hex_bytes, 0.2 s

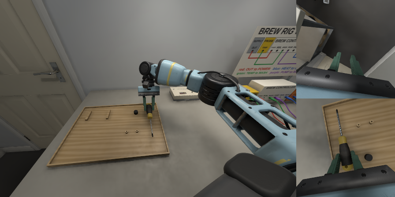R 5 363 409, 3 91 -42, -100 -1 -9, 32. L -650 320 36, -1 100 -1, -91 -1 -42, 30. Base. Head -25 36. Camera 426, 0 59 81, 100 0 0

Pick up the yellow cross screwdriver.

89D8076AE800800800FF1800800800800800800BA2800800800800800
